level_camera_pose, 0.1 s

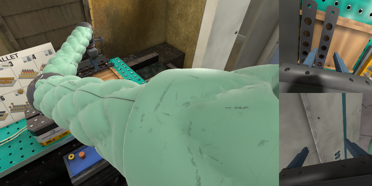R 514 844 406, -47 58 67, 36 81 -45, 110. L -291 552 816, 0 100 -1, 57 -1 -82, 50. Base. Camera 1568, -3 70 72, 100 4 0
R628711351453558567536581455110 L427638454500600499557499418050 B500500500

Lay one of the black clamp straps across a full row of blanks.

L427639456500600500556500417050
